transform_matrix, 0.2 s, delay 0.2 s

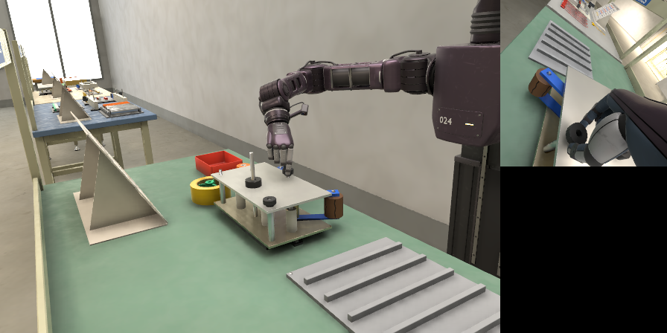R 467 -208 127, 0 0 -100, 42 91 0, 12, tips 13 22 104, 13 57 105, 5 37 55, -8 34 49, -17 34 44. Base. Camera 968 614 445, -42 -86 -30, -89 46 -7
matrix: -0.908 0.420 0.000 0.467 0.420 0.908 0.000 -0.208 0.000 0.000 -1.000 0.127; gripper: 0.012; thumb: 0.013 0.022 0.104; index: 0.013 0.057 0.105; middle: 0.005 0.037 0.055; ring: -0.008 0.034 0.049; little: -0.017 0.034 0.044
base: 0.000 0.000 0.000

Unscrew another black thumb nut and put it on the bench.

matrix: -0.946 0.324 -0.007 0.467 0.324 0.946 -0.003 -0.208 0.006 -0.005 -1.000 0.135; gripper: 0.000; thumb: 0.014 0.034 0.101; index: 0.015 0.042 0.101; middle: 0.005 0.038 0.053; ring: -0.008 0.035 0.048; little: -0.018 0.035 0.043
